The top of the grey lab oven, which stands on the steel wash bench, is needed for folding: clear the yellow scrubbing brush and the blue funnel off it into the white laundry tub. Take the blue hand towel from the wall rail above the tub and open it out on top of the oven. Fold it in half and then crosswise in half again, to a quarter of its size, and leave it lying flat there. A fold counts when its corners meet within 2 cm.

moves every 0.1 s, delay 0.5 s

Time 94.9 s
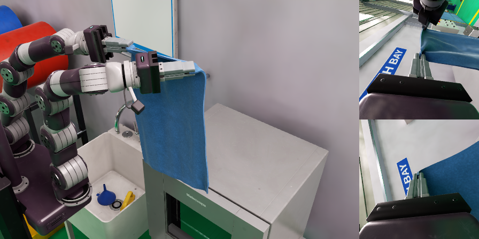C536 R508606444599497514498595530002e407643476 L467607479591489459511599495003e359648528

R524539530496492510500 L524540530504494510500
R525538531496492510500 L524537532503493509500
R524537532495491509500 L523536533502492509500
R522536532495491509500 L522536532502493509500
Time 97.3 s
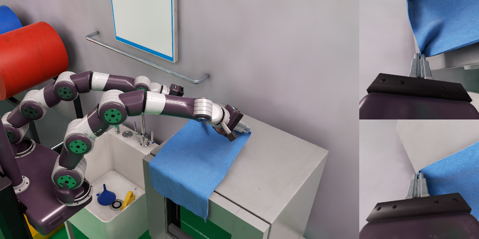C536 R560703511570562535445578471002e450660485 L519703546591541502460591491003e396677543

R501504506 L500504506
R498499501499499499500 L496500501500499499500
L496498499
hold
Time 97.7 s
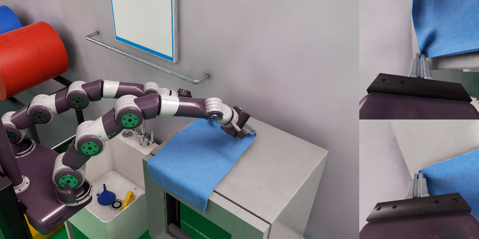C536 R567712520567567533445574460002e460668490 L527712555592539506462591481003e403690547

R498500500
hold
R498499501 L497499501
hold
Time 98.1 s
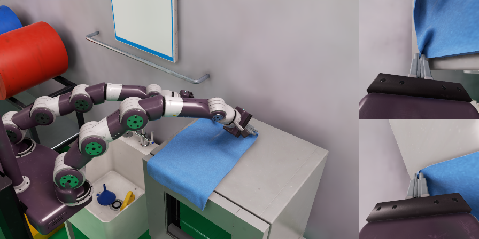C536 R568713522567567532447574459002e461670491 L527713557592538507464591480003e404692547

hold
hold
R498499499500500500515 L497499499500500500515
hold
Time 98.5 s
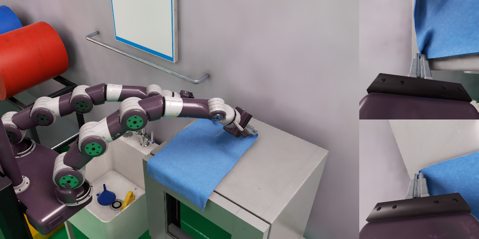C536 R569714522567567532446574459002e461670491 L528714557592538507464591480003e404692547

hold
hold
R497498500
hold
